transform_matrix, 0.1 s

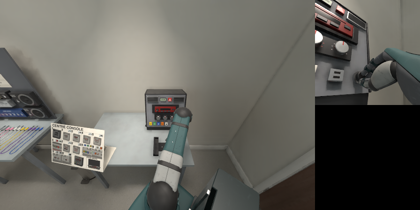R 274 -528 96, 57 -73 -37, -22 -57 79, 8, tips 15 35 125, 21 57 126, 4 58 126. Base. Head -50 36. Camera -5 107 808, 52 -62 -58, -77 -64 0
matrix: 0.790 -0.222 0.571 0.274 0.367 -0.574 -0.732 -0.528 0.491 0.788 -0.372 0.096; gripper: 0.008; thumb: 0.015 0.035 0.125; index: 0.021 0.057 0.126; middle: 0.004 0.058 0.126
base: 0.000 0.000 0.000
head: -0.872 0.622

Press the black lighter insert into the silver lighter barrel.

matrix: 0.792 -0.220 0.569 0.280 0.364 -0.578 -0.730 -0.534 0.489 0.786 -0.378 0.091; gripper: 0.002; thumb: 0.016 0.041 0.123; index: 0.021 0.052 0.124; middle: 0.004 0.055 0.125
base: 0.000 0.000 -0.001
head: -0.874 0.622
